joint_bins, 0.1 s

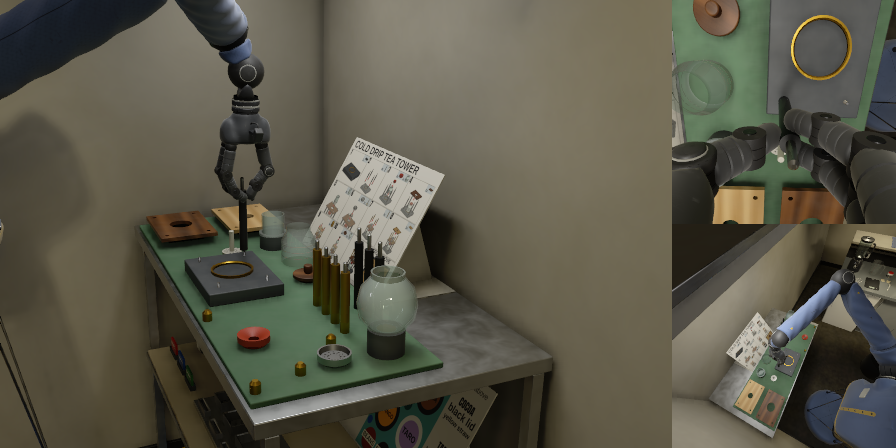R joints 121 16 -114 106 -67 27 -11, 695 28 192, -4 1 -100, -99 -16 4, 2, tips 0 -13 176, 15 9 178, -15 14 178. Torso joints 599. Base. Camera 482 -1605 643, 24 92 -31, 97 -25 1

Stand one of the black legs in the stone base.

128 128 128 128 128 128 128 0 128 128 128 128 128 128 128 128 128 128 128 128 128
